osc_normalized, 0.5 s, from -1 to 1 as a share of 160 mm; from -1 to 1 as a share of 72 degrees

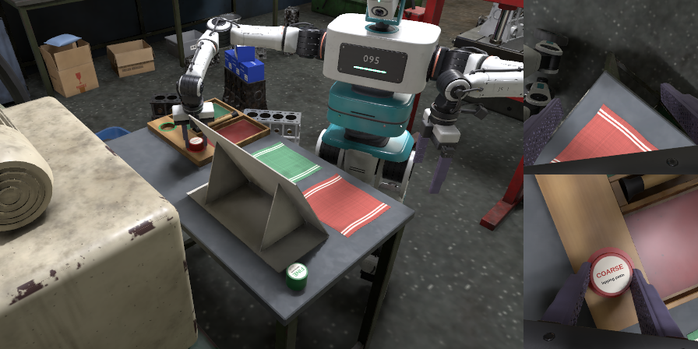R 393 -504 49, -23 -19 -96, -63 78 0, 51. L 361 242 148, 0 0 -100, 89 45 0, 128. Base. Camera 1366 244 816, -71 -36 -60, -45 89 0

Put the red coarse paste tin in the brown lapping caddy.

[0.000, 0.005, -0.010, -0.004, 0.004, -0.001, 0.41, 0.000, 0.000, 0.000, 0.000, 0.000, 0.000, -1.00, 0.000, 0.000, 0.000]
